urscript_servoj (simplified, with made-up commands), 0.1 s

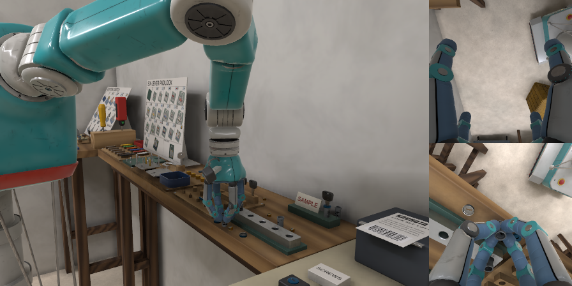R joints 64 104 -90 131 82 -58 -23, 290 -440 25, 0 -1 -100, 41 91 -1, 7, tips 0 -10 123, 10 0 123, 0 11 123, -11 0 123. L joints 70 126 -63 123 -64 86 -49, 269 502 238, 0 0 -100, 42 -91 0, 126, tips 0 73 123, 73 0 123, 0 -73 123, -73 0 123. Torso joints 405. Base. Camera -240 -864 294, 75 64 -18, 65 -76 0
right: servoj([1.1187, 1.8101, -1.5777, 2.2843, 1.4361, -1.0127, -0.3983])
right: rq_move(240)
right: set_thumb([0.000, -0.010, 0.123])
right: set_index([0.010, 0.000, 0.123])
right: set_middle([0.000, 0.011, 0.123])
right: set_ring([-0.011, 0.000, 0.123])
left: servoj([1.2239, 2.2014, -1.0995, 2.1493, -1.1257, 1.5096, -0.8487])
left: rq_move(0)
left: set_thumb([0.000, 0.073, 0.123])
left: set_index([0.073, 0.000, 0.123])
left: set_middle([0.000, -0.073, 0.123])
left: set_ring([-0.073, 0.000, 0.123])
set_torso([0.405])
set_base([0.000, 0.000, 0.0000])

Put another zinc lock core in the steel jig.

right: servoj([1.1470, 1.8336, -1.5522, 2.2758, 1.4936, -1.0486, -0.4404])
right: rq_move(255)
right: set_thumb([0.000, -0.003, 0.119])
right: set_index([0.000, 0.000, 0.117])
right: set_middle([0.000, -0.001, 0.117])
right: set_ring([-0.001, 0.000, 0.118])
left: set_index([0.072, 0.000, 0.123])
set_base([0.000, 0.000, -0.0002])
